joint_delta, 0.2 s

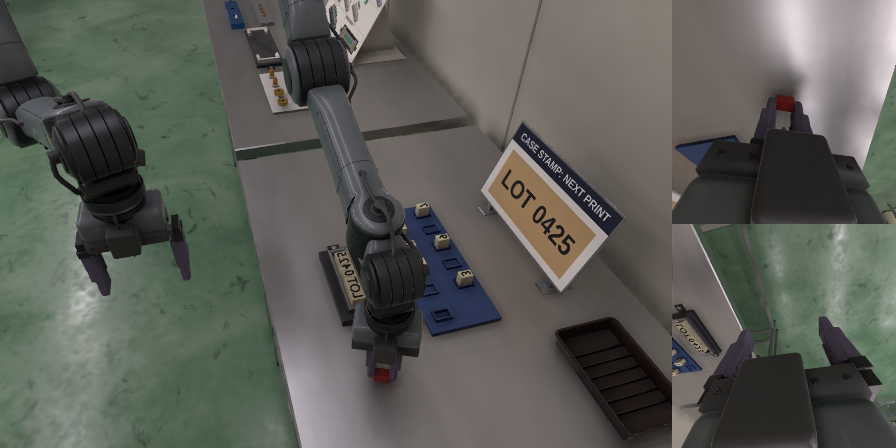R joints 20 -7 -27 91 8 -112 20, 489 -36 207, 0 0 -100, 0 -100 0, 94. L joints 36 2 2 39 -2 -75 -25, 603 275 26, 0 0 -100, -41 -91 0, 23. Torso joints 622. Base. Camera 1000 94 712, -72 19 -67, 26 97 0

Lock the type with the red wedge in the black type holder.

L496500500511499493500492
